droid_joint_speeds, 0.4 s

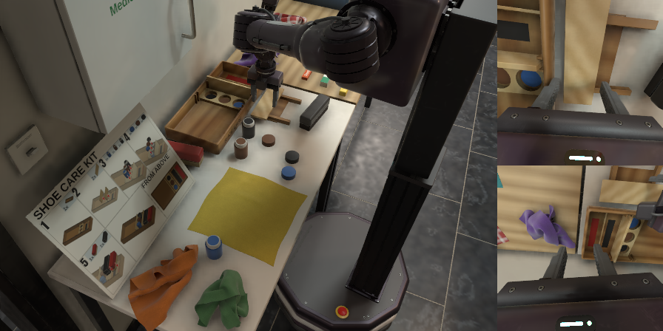R joints 106 55 -119 99 -66 3 117, 518 -298 1002, 13 4 -99, -27 96 0, 42. L joints 73 -17 -117 53 -63 -1 -99, 428 -121 815, 0 0 -100, -99 -12 0, 65. Torso joints 822. Base. Camera -113 927 1781, 34 -58 -74, -87 -50 0

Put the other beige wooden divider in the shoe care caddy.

[0.02, 0.03, 0.00, 0.01, -0.02, 0.01, -0.02, 0.63, -0.04, 0.00, 0.05, -0.04, -0.03, -0.05, -0.05, 0.41, -0.003, 0.000, 0.000, 0.000]
